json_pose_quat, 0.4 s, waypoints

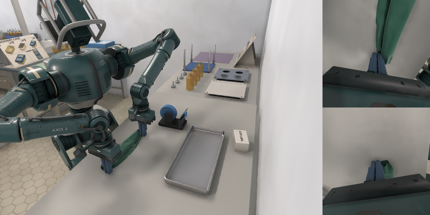R 414 -193 893, -2 -1 -100, -98 -18 2, 2. L 361 46 893, -1 0 -100, -99 -17 2, 2. Base. Camera 933 -485 1440, -57 67 -48, 77 63 -5
{"right": {"position": [0.414, -0.193, 0.893], "rotation": [0.008, 0.768, -0.641, -0.004], "gripper": 0.002}, "left": {"position": [0.361, 0.046, 0.893], "rotation": [0.006, 0.765, -0.644, -0.004], "gripper": 0.002}, "base": [0.000, 0.000, 0.000]}

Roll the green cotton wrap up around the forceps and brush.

{"right": {"position": [0.412, -0.194, 0.903], "rotation": [-0.006, 0.768, -0.641, 0.004], "gripper": 0.003}, "left": {"position": [0.360, 0.047, 0.902], "rotation": [-0.006, 0.766, -0.642, 0.005], "gripper": 0.004}}
